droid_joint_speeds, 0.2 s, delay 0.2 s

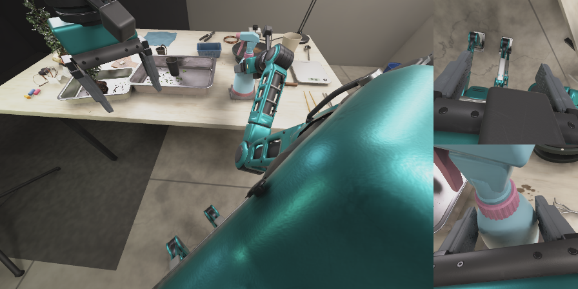R joints 24 2 49 110 12 -78 149, 481 -527 126, 79 -30 -53, -35 -93 0, 78. L joints 107 1 -88 82 -73 94 -98, 403 -76 256, 0 0 -100, 0 -100 0, 94. Torso joints 130. Camera 95 -46 442, 43 -36 -83, -64 -77 0

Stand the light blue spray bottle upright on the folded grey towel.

[0.00, 0.00, 0.00, 0.00, 0.00, 0.00, 0.00, 0.00, 0.00, 0.00, 0.00, 0.01, 0.00, 0.00, 0.00, 0.00, 0.000]
